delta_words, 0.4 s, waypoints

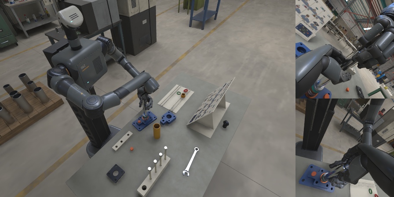R -77 819 817, 0 100 0, -51 0 86, 37, tips 16 20 124, 26 74 124, 6 74 124, -13 40 67. L -80 878 807, -40 4 -92, -92 -1 40, 28, tips 17 -25 124, 26 -69 125, 6 -69 125, -13 -40 67. Base. Camera 1839, -4 70 71, 100 6 0

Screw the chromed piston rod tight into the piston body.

R right 2 up 1 near 1 ccw 41 tipleft 1t500500500i500499500m500500500r500500499 L right 0 tipaway 0 open 1t500500500i500499500m500500500r500500500 B500500500
